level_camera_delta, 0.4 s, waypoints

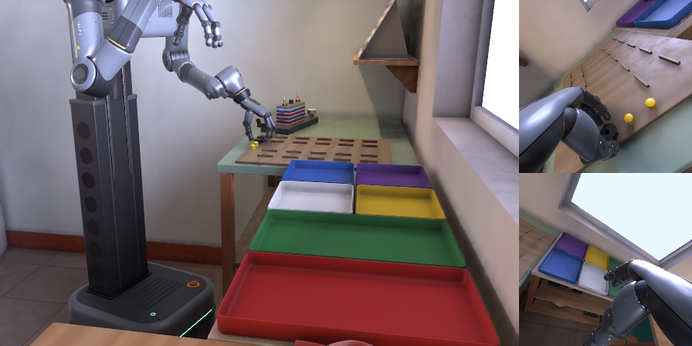R -153 36 1277, 0 100 0, 88 0 -48, 96, tips 17 -13 122, 29 106 123, 6 107 125, -18 107 121. L -3 366 1707, 0 100 0, -98 0 21, 36, tips 17 -22 123, 26 -74 124, 6 -75 124, -13 -40 66. Base. Camera 1198, 0 28 96, 100 0 0

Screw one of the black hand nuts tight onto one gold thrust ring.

R500500500 L500505500500500500475t500489501i499513500m500513500 B500500500
